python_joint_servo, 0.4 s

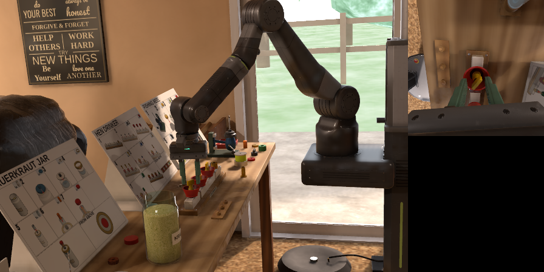R joints -50 51 76 0 53 -53, 468 390 899, 0 0 -100, 98 22 0, 33. Torso joints 492. Base. Camera -114 1857 1409, 33 -92 -23, -94 -32 -7
arm.servo_j([-0.877, 0.892, 1.330, 0.004, 0.919, -0.918])
arm.gripper.move(0.033)
torso.move(0.492)
base.move(0.000, 0.000, 0.000)

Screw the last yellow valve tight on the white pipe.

arm.servo_j([-0.876, 0.893, 1.326, 0.001, 0.926, -1.811])
